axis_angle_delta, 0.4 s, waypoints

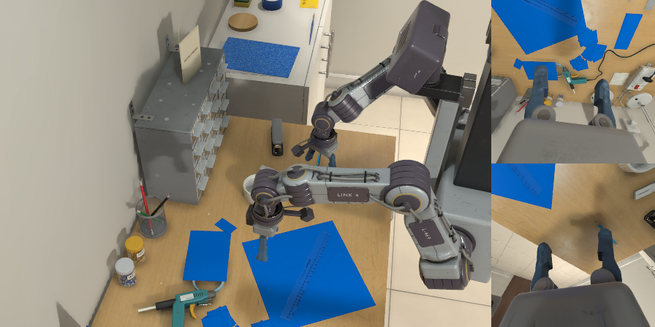R 383 -128 186, -1 -2 -100, 90 -44 0, 72. L 426 268 306, 0 0 -100, 0 100 0, 72. Base. Camera 196 1079 1400, 23 -67 -71, -95 -30 -2

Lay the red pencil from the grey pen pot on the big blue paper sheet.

right position: 0.1 0.0 0.0; rotation: -0.84 0.54 0.06 0.1
left position: 0.0 0.0 0.0; rotation: -0.37 -0.93 -0.01 0.1
base: 6.8 6.2 -13.6
